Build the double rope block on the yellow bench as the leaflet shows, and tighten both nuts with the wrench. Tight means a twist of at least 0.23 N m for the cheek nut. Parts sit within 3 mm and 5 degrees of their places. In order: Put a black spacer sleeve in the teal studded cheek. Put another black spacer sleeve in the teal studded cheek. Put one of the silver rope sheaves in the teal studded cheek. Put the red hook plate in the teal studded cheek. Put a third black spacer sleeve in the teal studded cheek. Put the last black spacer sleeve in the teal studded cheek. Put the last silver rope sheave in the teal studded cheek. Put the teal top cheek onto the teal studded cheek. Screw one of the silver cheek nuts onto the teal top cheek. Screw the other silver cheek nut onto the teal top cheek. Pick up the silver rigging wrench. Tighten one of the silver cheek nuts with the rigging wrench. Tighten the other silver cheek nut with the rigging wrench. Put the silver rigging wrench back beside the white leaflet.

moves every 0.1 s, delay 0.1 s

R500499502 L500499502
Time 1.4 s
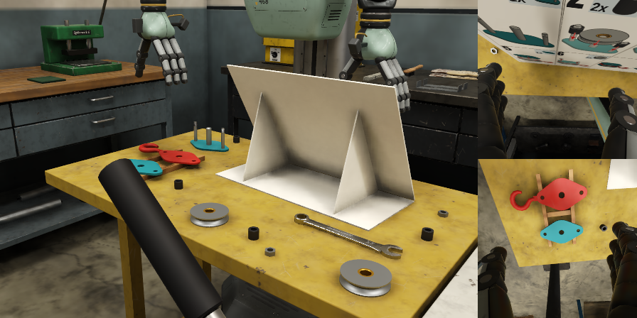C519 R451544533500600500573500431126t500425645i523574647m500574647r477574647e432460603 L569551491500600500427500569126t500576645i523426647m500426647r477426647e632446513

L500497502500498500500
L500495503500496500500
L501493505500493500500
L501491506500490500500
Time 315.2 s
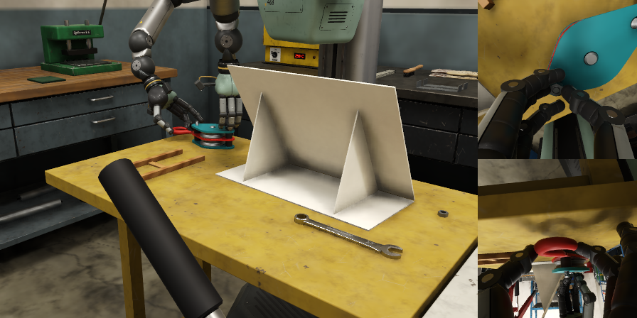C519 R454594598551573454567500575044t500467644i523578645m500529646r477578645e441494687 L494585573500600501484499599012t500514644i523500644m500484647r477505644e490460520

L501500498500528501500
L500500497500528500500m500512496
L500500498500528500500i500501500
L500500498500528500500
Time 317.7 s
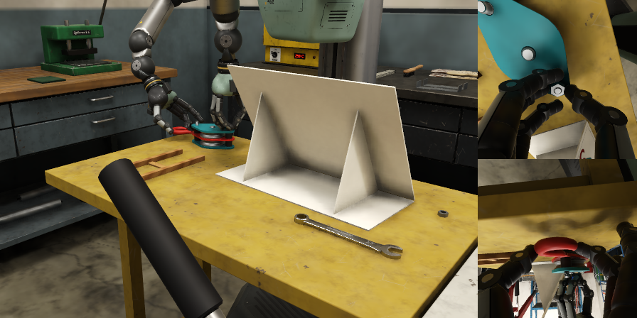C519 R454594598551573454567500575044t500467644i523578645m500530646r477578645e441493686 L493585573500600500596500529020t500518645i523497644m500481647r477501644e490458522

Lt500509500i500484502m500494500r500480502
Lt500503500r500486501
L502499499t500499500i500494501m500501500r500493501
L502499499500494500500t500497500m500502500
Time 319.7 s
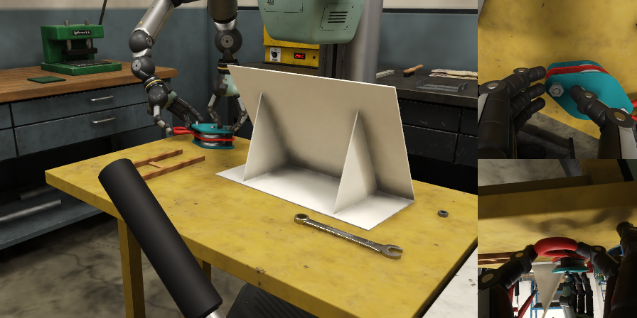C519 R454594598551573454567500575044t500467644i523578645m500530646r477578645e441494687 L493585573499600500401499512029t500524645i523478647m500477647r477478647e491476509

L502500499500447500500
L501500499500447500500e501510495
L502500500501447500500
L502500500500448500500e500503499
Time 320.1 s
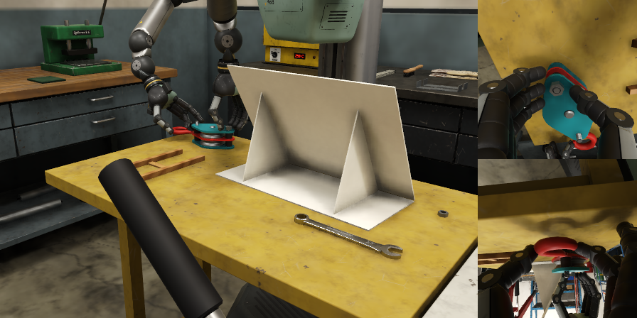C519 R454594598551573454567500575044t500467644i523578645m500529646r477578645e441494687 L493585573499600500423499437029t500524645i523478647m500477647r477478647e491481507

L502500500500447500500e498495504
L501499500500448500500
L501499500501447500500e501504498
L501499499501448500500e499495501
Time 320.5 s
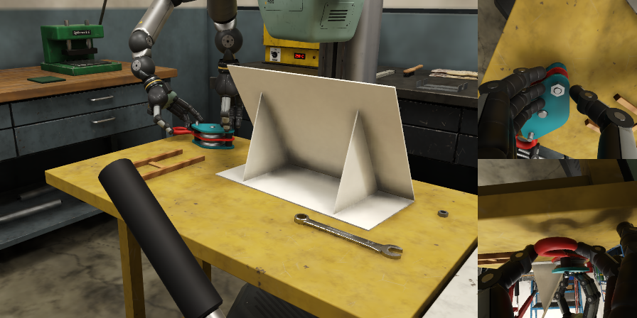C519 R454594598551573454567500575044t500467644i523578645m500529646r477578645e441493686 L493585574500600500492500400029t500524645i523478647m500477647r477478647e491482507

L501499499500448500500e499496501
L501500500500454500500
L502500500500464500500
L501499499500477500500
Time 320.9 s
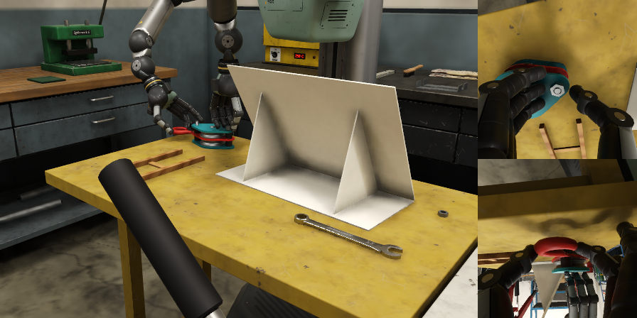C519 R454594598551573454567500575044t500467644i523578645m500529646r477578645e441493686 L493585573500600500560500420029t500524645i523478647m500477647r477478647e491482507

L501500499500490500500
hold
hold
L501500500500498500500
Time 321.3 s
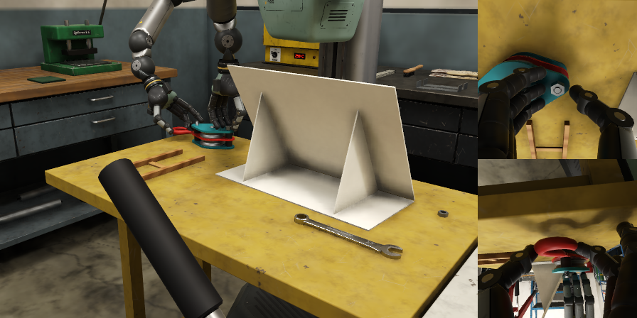C519 R454594598551573454567500575044t500467644i523578645m500529646r477578645e441493686 L493585573500600500571500430029t500524645i523478647m500477647r477478647e492484507

L501500499500497500500t500498500i500502500m500502500r500502500
L502500499500498500500t500495500i500505500m500505500r500505500
Lm500505500
Lt500495500i500505500m500505500r500505500
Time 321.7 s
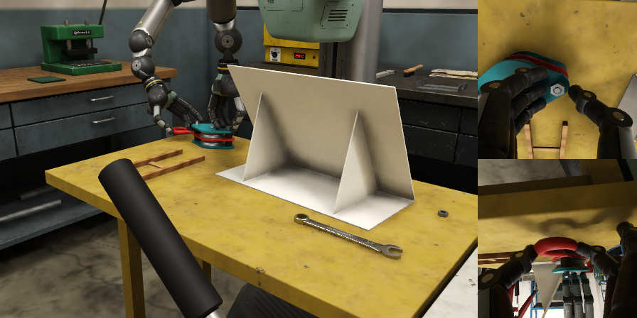C519 R454594598551573454567500575044t500467644i523578645m500529646r477578645e441493686 L493585573500600500574500432025t500522645i523480647m500480647r477480647e492484507

Lt500495500i500505500m500505500r500505500
Lt500495500i500505500m500505500r500505500
Lt500495500i500505500m500505500r500505500
Lt500495500i500505500m500501500r500505500
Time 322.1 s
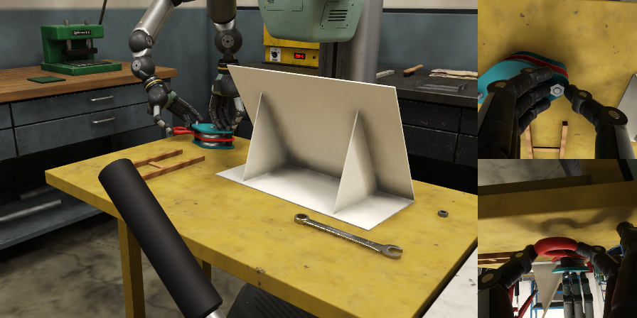C519 R454594598551573454567500575044t500467644i523578645m500529646r477578645e441493686 L493585573500600500574500432015t500517645i523486647m500484647r477486647e492484507

Lt500501500i500505500r500505500
Lt500501499i500505500r500505500
Li500505500r500505500
Li500505500r500505500
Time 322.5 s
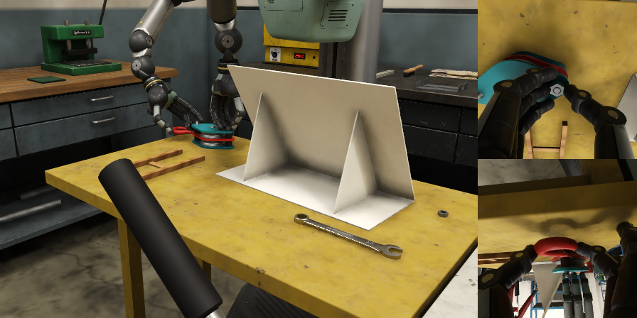C519 R454594598551573454567500575044t500467644i523578645m500529646r477578645e441493686 L493585573500600500574500432015t500517645i523491647m500484647r477491647e492484507

Lt500496499i500501499m500503499r500501499
Lt500491497i500502498m500505498r500502498
Lt500487495i500504497m500507497r500503497
Lt500488495m500508497r500504498
Lt500489496
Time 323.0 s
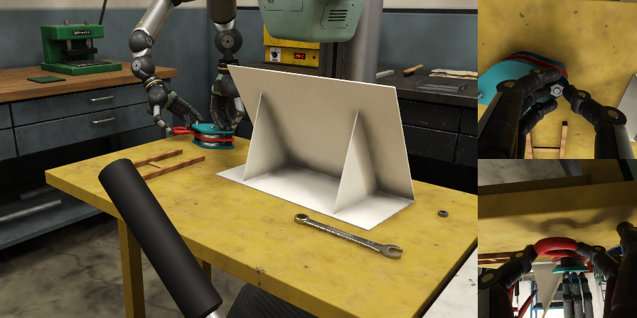C519 R454594598551573454567500575044t500467644i523578645m500529646r477578645e441493686 L493585573500600500573500432013t500515644i523495645m500485647r477495645e492484507

Lm500509497
L500499500500506501500
L500499500500514501500e499494501
L500499501500522500500m500510497
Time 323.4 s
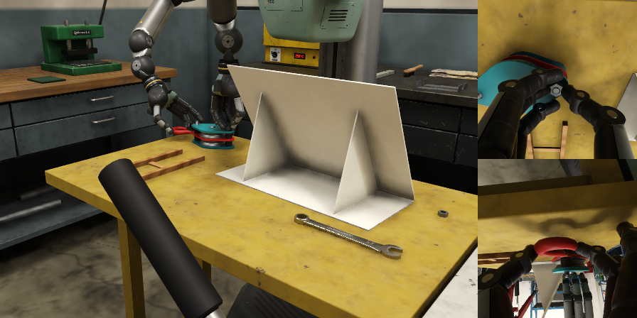C519 R454594598551573454567500574044t500467644i523578645m500529646r477578645e441493686 L493585573500600500571500430012t500514644i523498644m500484647r477498644e492484507

L501499501500528500500
L501500500500531500500i500501500
L501500500500532500500t500496499i500500501m500504499r500499501e499492502
L501502500500532500500
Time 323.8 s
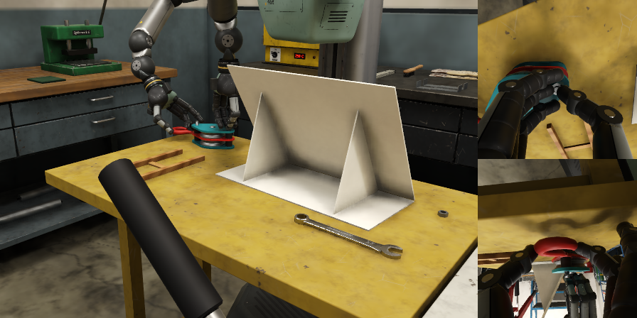C519 R454594598551573454567500574044t500467644i523578645m500529646r477578645e441494686 L493585573500600499539500408002t500508642i523498644m500488646r477498644e491481508

L501502500500531500500t500496499m500504499r500500501
L502502500500531500500i500501500r500501500
L502502500500531500500t500495498i500501499m500505498r500502499
L502502500500532500500e499493503
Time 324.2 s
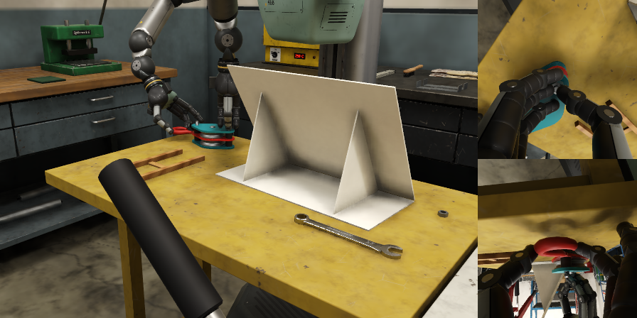C519 R454594598551573454567500574044t500467644i523578645m500529646r477578645e441494687 L493584573499600499493499400002t500508642i523498645m500488646r477497645e491478509

L502502500501532500500
L502502500500532500500
L502501500500531500500
L502501500500532499500
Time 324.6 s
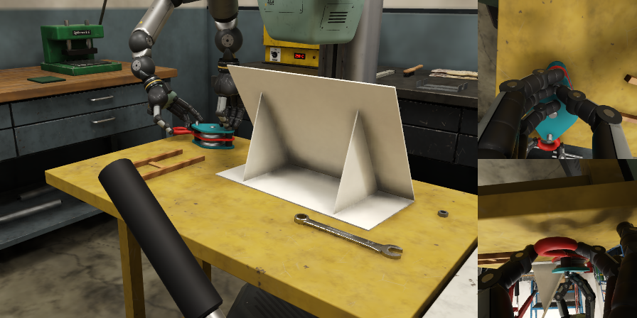C519 R454594598551573454567500575044t500467644i523578645m500529646r477578645e441494687 L493585573499600500447499415002t500508642i523499644m500488646r477499644e490474510

L502502500500531499500e499493505
L502501500500531500500
L503501499500532500500
L503501499500532500500
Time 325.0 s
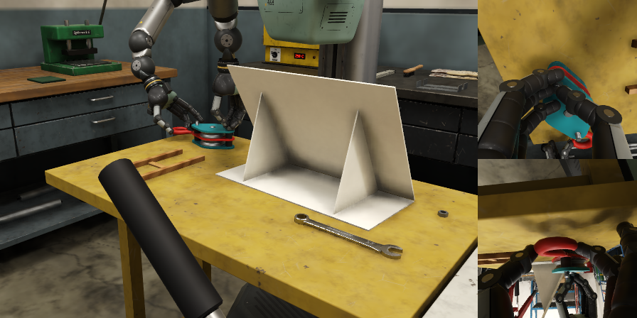C519 R454594598551573454567500575044t500467644i523578645m500529646r477578645e441494687 L493585574499600500414499448002t500508642i523499644m500488646r477499644e490471512

L502501499500531500500
L502501499500531500500e499493506
L502501499500531500500
L502501499500525500500
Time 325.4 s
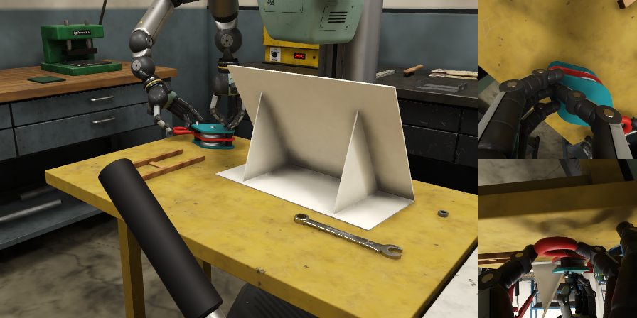C519 R454594598551573454567500575044t500467644i523578645m500529646r477578645e441494687 L493585574499600500400499493002t500508642i523499644m500488646r477499644e490468514

L502501499500518500500
L502501499499510500500
hold
L502501498500500500500
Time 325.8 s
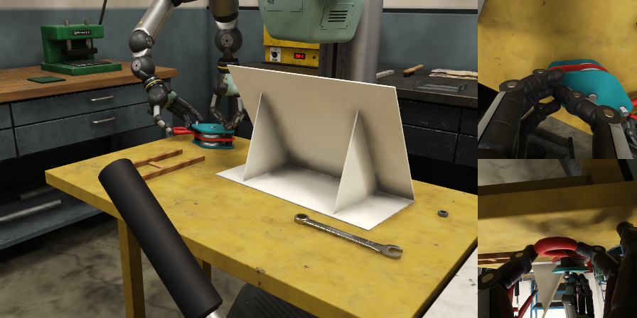C519 R454594598551573454567500574044t500467644i523578645m500529646r477578645e441494686 L493585574499600500402499522002t500508642i523499644m500488646r477499644e490466515

hold
hold
hold
Lt500500499i500495501m500502499r500495501
Lt500508502i500487502m500496500r500487502
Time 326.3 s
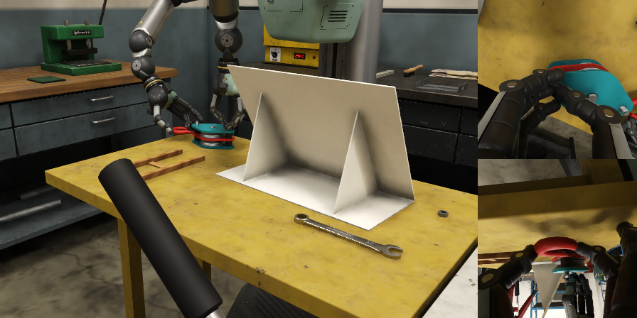C519 R454594598551573454567500574044t500467644i523578645m500529646r477578645e441494686 L493585574499600500402499522002t500508642i523499644m500488646r477499644e490466515

Lt500514503i500482503m500491501r500482503
Lt500515503i500484502m500490501r500484502
Rm500471490 Lt500516504m500493501
Lt500512502
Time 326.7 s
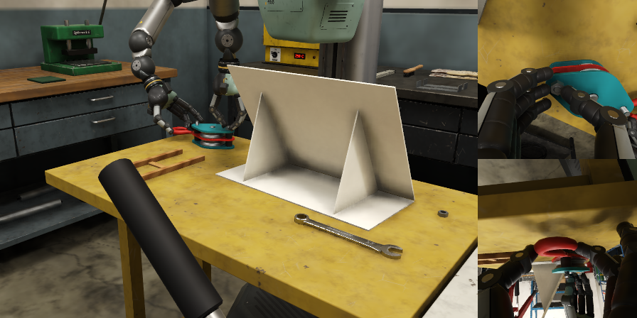C519 R454594598551573454567500574044t500467644i523578645m500529646r477578645e441494686 L494585573499600500402499522017t500516643i523484646m500482646r477483647e490466515

Lt500504501
Lt500499500
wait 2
L501500500
hold
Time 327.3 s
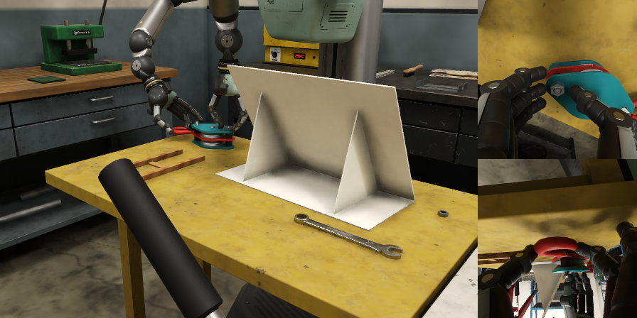C519 R454594598551573454567500574044t500467644i523578645m500529646r477578645e441493686 L494585573499600500402499522027t500523645i523479647m500479647r477479647e490467515

hold
hold
L502500499500497500500
L502500499500493500500t500498500i500502500m500502500r500502500
Lt500494500i500505500m500505500r500505500
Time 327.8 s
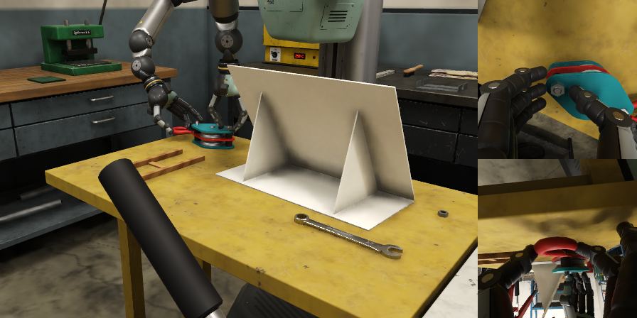C519 R454594598551573454567500574044t500467644i523578645m500529646r477578645e441493686 L494585573499600500402499518027t500523645i523479647m500479647r477479647e490467515

Lr500505500
Lt500494500i500505500m500505500r500505500
Lt500494500i500505500m500505500r500505500
Lt500494500i500505500m500505500r500505500
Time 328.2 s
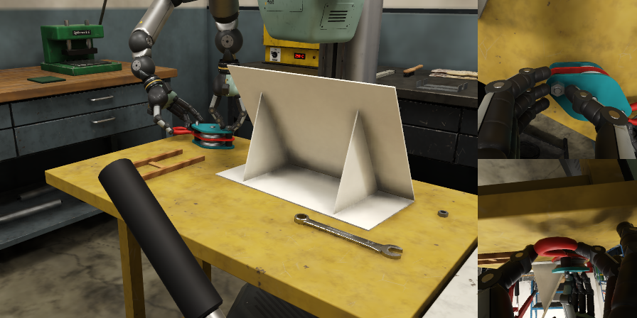C519 R454594598551573454567500574044t500467644i523578645m500529646r477578645e441493686 L494585573499600500401499515016t500518645i523484647m500484647r477484647e490467515

Lt500499500i500505500m500502500r500505500
Li500505500m500500499r500505500
Li500505500m500500499r500505500
Lt500500499i500505500r500506500
